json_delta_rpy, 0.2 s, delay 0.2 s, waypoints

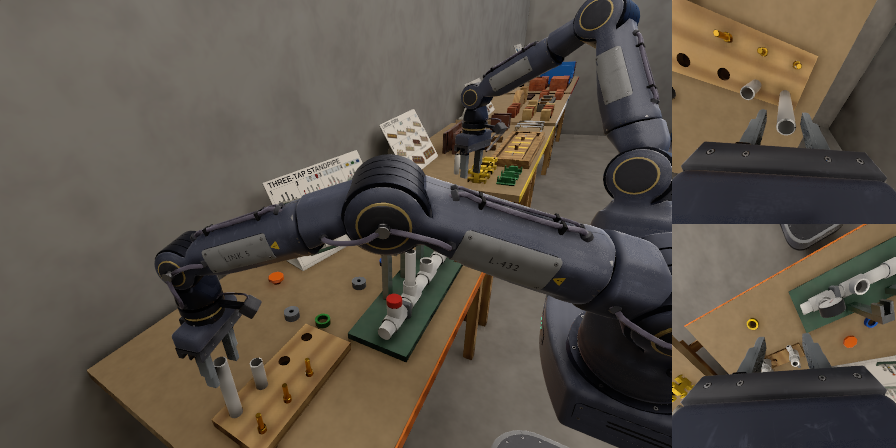R 444 -421 242, 0 0 -100, 36 93 0, 52. L 632 430 141, 0 0 -100, -25 97 0, 49. Base. Camera 182 667 628, 53 -72 -45, -83 -55 -9

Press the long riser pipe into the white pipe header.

{"right": {"position": {"x": -0.4, "y": -1.0, "z": -0.2}, "rotation": {"roll": -0.1, "pitch": -0.1, "yaw": 0.0}}, "left": {"position": {"x": -0.5, "y": 1.3, "z": -12.8}, "rotation": {"roll": -0.2, "pitch": -0.2, "yaw": 0.1}}, "base": {"forward": -0.1, "left": 0.4, "turn_left": 0.0}}
